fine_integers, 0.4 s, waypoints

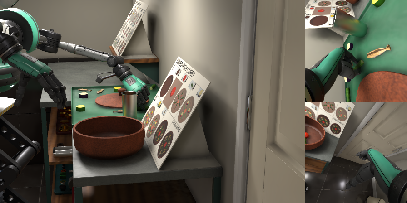R 339 -401 247, 1 0 -100, 100 0 1, 96, tips 15 -12 123, 21 106 124, 4 106 125, -13 107 122, -28 104 102. L 514 353 19, 38 21 -90, -50 87 -1, 8, tips 15 -30 124, 15 -63 126, 6 -44 74, -10 -40 66, -22 -40 59. Base. Camera 736 -1566 582, -9 96 -27, 100 9 0
33938,-40085,24696,22184,22160,99,9600,1496,-1207,12305,2108,10567,12423,397,10634,12532,-1252,10671,12162,-2813,10438,10222,51417,35294,1905,-7016,26127,1451,799,1480,-3043,12430,1511,-6327,12625,579,-4357,7431,-974,-4004,6642,-2152,-3954,5944,0,0,0

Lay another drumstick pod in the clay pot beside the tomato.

34022,-39990,24705,22183,22163,82,9600,1492,-1201,12307,2112,10562,12425,393,10631,12533,-1256,10666,12164,-2816,10434,10224,51349,35451,1533,-7015,26188,1516,0,1495,-3306,12442,1632,-5694,12513,568,-4365,7449,-975,-4007,6657,-2133,-3955,5947,0,1,2
